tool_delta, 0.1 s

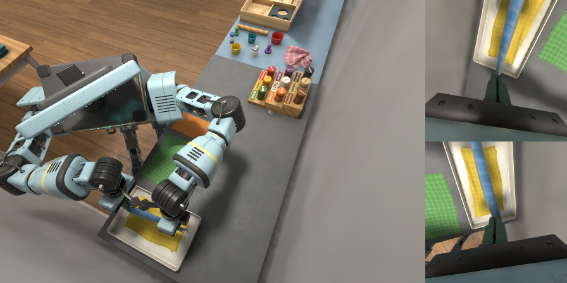R -330 731 122, -9 97 -24, -33 -25 -91, 2. L -149 731 57, -9 96 -25, 33 26 91, 2. Base. Camera 927, -4 89 45, 100 4 0

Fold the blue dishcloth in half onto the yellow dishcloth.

R500500500500500500498 L500500500500500500498 B491505471
